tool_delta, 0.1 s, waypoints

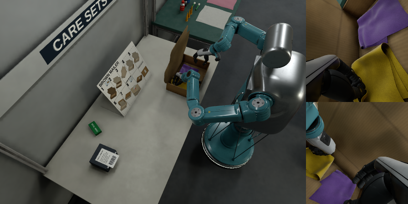R 331 1066 982, 0 100 0, -90 0 43, 38, tips 15 20 125, 21 73 125, 4 74 125. L 166 1191 883, -36 92 -15, 28 -5 -96, 0, tips 14 -44 123, 21 -51 125, 5 -50 125. Base. Camera 1228, 0 85 52, 100 0 0

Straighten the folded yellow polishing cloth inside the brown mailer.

R500500500500500500501t500500500i500500500m500500500 L497498497500500500521t501517501i501487501m499484500 B500500500
